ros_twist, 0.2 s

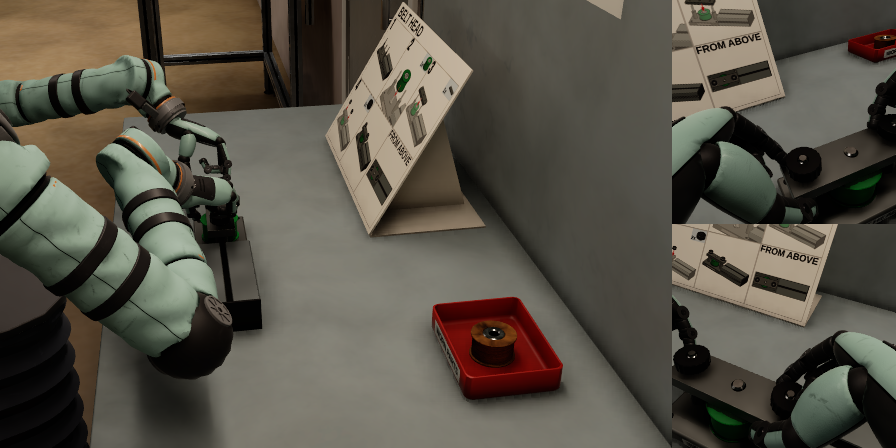R 426 11 79, 24 53 -81, 91 -41 0, 21, tips 13 17 104, 13 64 106, 6 37 62. L 468 106 79, -24 -54 -81, -91 41 0, 21, tips 12 -17 105, 12 -64 106, 5 -36 62. Base. Camera -78 -1032 664, 50 73 -47, 82 -57 0

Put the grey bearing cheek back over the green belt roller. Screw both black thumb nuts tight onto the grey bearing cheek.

right_twist: {linear: {x: 0.007, y: -0.134, z: 0.006}, angular: {x: 0.00, y: 0.00, z: 0.00}}
right_gripper: {position: 0.020}
right_thumb: {thumb_x: 0.000, thumb_y: 0.000, thumb_z: 0.000}
right_index: {index_x: 0.000, index_y: 0.000, index_z: 0.000}
right_middle: {middle_x: 0.000, middle_y: 0.000, middle_z: 0.000}
left_twist: {linear: {x: 0.011, y: -0.138, z: 0.006}, angular: {x: 0.00, y: 0.00, z: 0.00}}
left_gripper: {position: 0.019}
left_thumb: {thumb_x: 0.000, thumb_y: 0.000, thumb_z: 0.000}
left_index: {index_x: 0.000, index_y: 0.000, index_z: 0.000}
left_middle: {middle_x: 0.000, middle_y: 0.000, middle_z: 0.000}
cmd_vel: {linear: {x: 0.001, y: 0.001}, angular: {z: 0.00}}
